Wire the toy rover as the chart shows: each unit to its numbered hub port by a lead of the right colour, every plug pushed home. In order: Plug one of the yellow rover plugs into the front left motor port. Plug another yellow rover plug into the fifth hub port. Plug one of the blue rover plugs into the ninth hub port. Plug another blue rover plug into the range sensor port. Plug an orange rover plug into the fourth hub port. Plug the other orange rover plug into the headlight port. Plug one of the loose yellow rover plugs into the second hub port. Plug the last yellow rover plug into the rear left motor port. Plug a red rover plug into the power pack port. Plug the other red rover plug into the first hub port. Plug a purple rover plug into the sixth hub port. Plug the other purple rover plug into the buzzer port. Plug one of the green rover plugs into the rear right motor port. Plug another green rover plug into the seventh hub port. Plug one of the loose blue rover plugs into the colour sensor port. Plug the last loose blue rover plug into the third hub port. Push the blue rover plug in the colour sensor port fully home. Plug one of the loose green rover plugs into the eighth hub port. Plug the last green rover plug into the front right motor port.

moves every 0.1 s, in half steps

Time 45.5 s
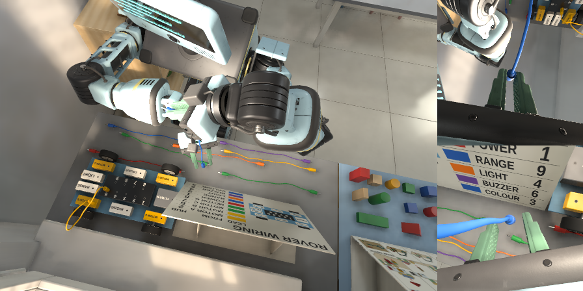C567 R496681309516587454403505476036e413639358 L480604315429563530461500408012e563630316

R503498493
hold
hold
R500500500500500500464
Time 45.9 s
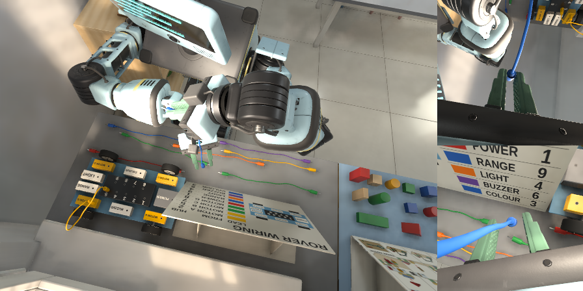C567 R496681309516587454403505476036e414639357 L480604315429563530461500408012e563630316

hold
hold
hold
hold
hold
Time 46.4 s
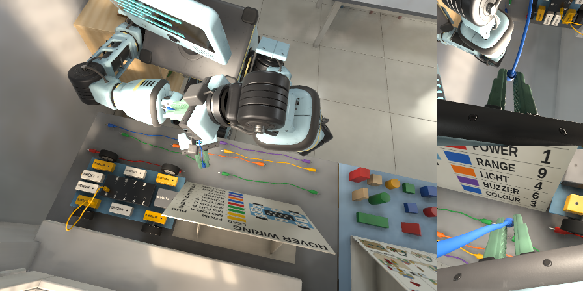C567 R496681309516587454403505476012e414639357 L480604315429563530461500408012e563630316

R487488498500502500500 L509494496496504499500
R473472495498504500500 L521490492491508496500
R452454493498506502500 L530488486482514493500
R435446492500510502500 L537490481476518492500
